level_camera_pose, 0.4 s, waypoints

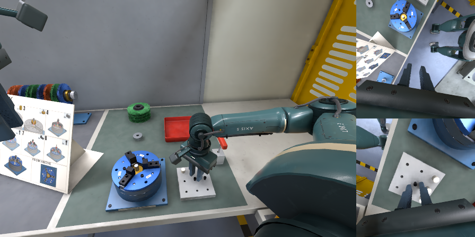R 61 478 352, 0 100 0, -72 0 69, 20. L -248 142 187, 0 100 0, 37 0 -93, 22. Base. Head -37 34. Camera 521, 0 57 82, 100 0 0
R515620338500600500428500569020 L438535297500600500537500407022 B500500500 E500500

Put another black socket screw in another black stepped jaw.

R515622338500600500428500569000
